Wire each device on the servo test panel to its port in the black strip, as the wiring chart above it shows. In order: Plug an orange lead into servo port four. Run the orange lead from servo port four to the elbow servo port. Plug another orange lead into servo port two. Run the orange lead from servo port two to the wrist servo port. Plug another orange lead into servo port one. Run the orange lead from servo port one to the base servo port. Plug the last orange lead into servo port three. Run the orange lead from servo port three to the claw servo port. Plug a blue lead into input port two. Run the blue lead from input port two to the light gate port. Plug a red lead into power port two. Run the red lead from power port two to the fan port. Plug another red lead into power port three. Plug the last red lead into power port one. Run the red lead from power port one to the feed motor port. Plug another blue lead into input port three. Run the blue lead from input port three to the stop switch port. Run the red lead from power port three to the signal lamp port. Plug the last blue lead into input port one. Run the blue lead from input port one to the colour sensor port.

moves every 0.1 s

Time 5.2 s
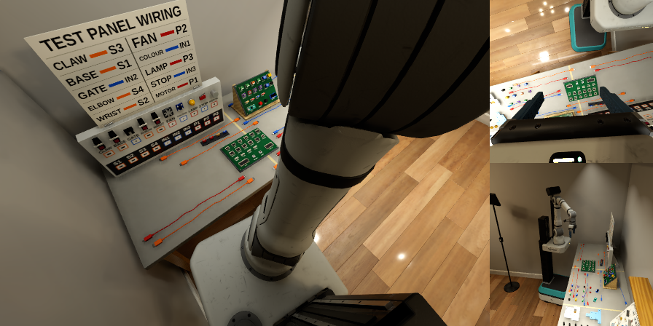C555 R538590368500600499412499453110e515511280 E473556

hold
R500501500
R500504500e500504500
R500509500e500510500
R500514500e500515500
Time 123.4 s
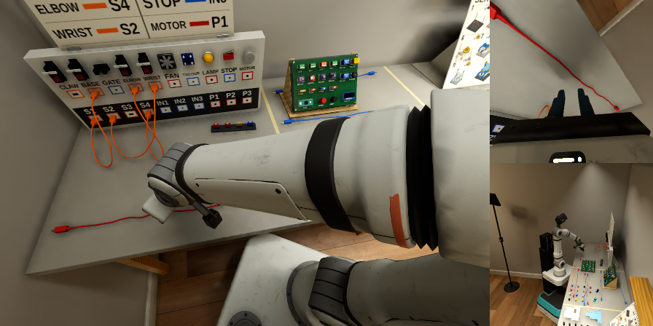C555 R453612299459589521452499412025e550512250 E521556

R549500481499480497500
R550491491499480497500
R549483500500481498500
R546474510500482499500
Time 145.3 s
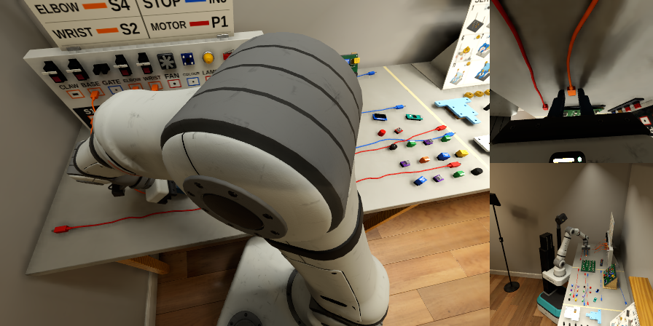C555 R465623315558579521466500594025e501524272 E521556

hold
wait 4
R500501500500499500475
hold
hold
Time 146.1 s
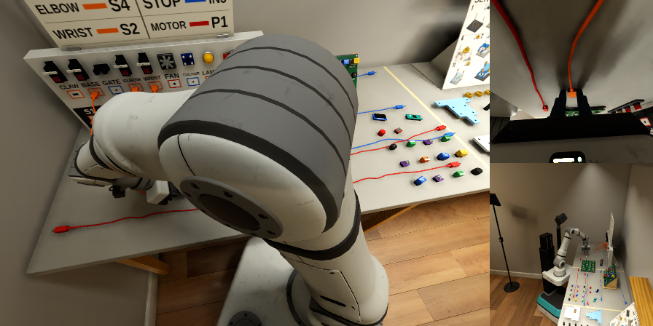C555 R464623315558579521465500594020e501524272 E521556

hold
hold
hold
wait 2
R499489501
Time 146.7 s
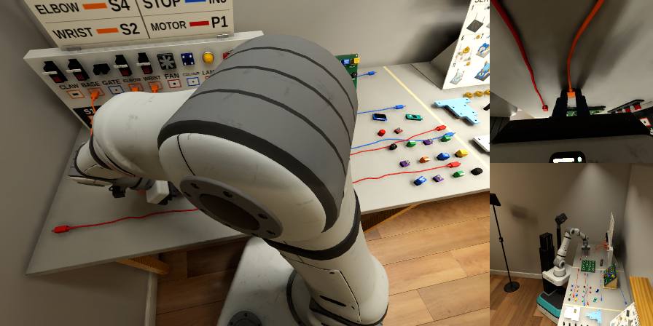C555 R464623315558579521465500594015e501524272 E521556

R497475502500498500500
R490460503500495500500
R481454504500491500500
R472455507500486500500
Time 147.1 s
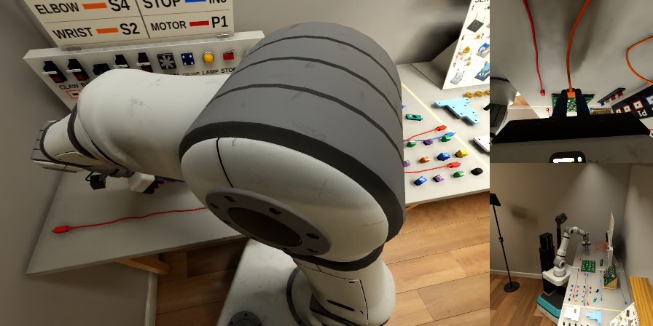C555 R460609316556579525459500591015e505522269 E521556

R467461508500482500500
R463470510500481500500
R462476510500480500500
R462479510500480500500
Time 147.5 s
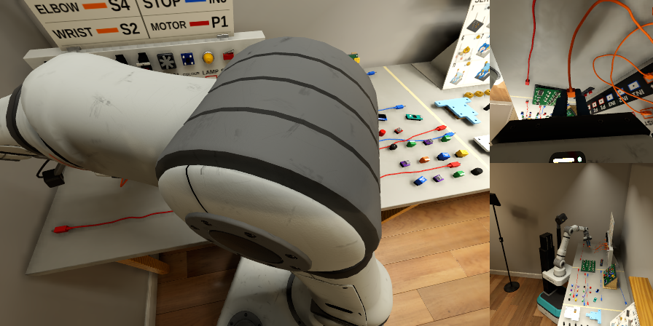C555 R444595320546579540434501575015e502523268 E521556

R461480510501480500500
R460482511501481500500
R459483513500481500500
R458484515500480501500
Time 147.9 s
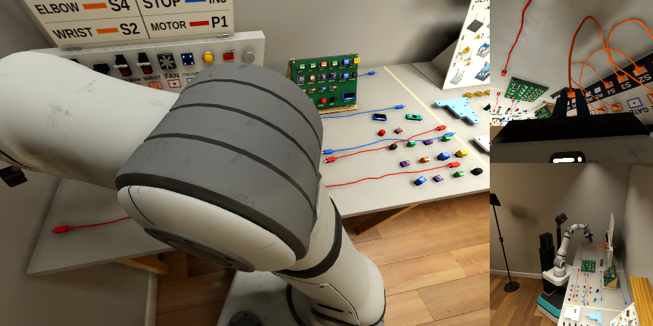C555 R427587325533580551416501554015e496526268 E521556

R457486516500480501500
R457489518501480500500
R458492521501480500500
R459495524501480500500
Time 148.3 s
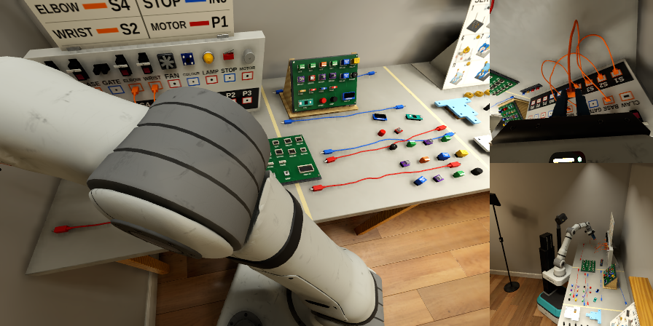C555 R410583333518579558404501528015e489531270 E521556

R461498527500481500500
R463501529500481500500
R464503531500480501500
R464504534501480501500
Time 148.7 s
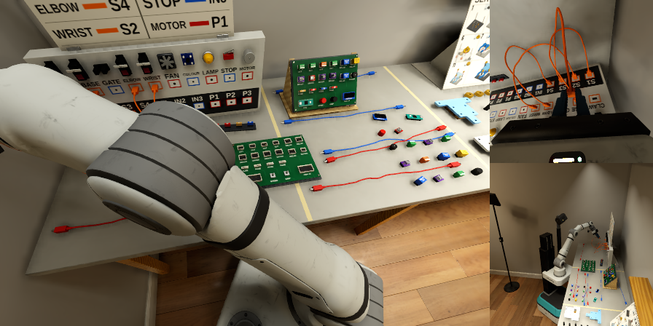C555 R394583344501580560400501501015e481538276 E521556

R465506537501481501500
R472509536500485500500
R480508531500490500500
R488507523500495501500
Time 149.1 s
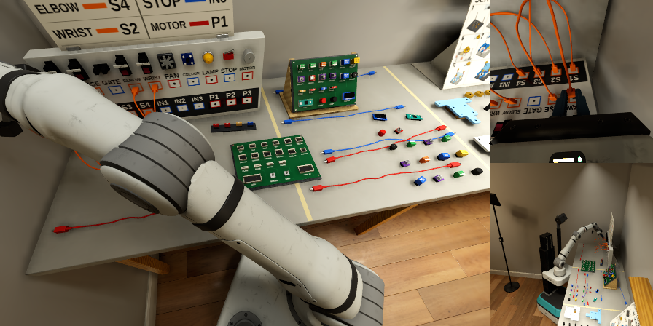C555 R384586356491580560401501483015e474548284 E521556

R494505516
R498503508500499501500
hold
hold
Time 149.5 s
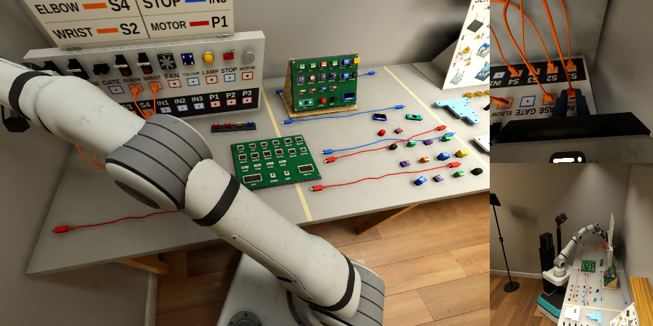C555 R382588361488579560402500481015e473551287 E521556

hold
hold
R499500501
R498500503501500499500
R497501504
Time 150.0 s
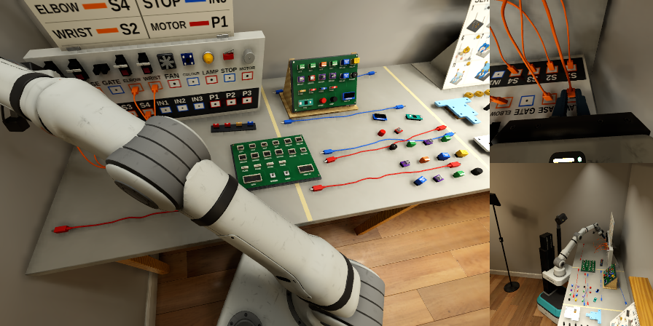C555 R382588361489579560402501481015e472553287 E521556

R498502505
R499502505
R499502506
R498500506
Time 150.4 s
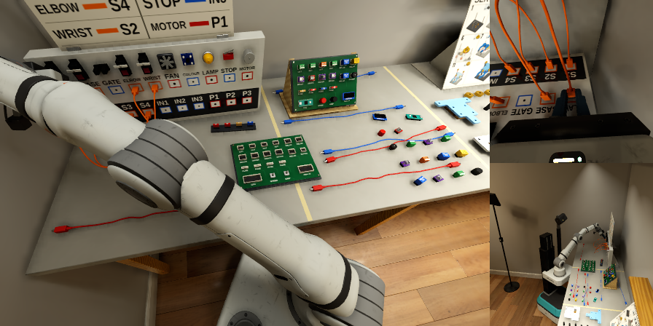C555 R381588363489579560402501481015e471555288 E521556

R499501507
R499501508
R499501510
R498501511
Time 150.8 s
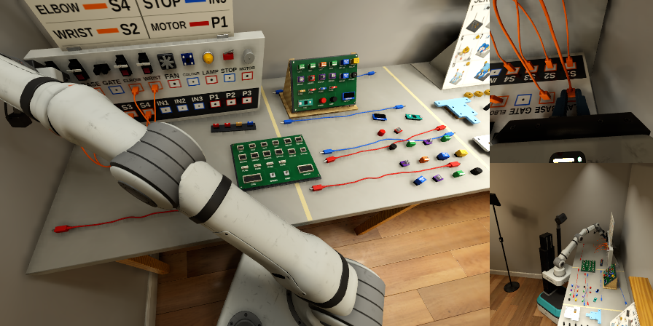C555 R381588365489580559402501481015e469558290 E521556

R498501512501500500500
R498501510
R500501501
hold
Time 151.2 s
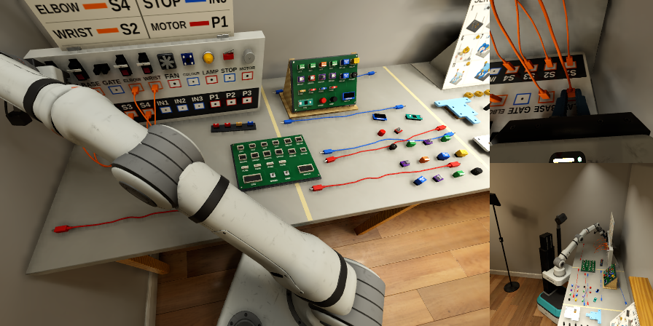C555 R381588365490580560402501481015e468560290 E521556

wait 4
R500500500
hold
hold
hold
R500500500500500500510
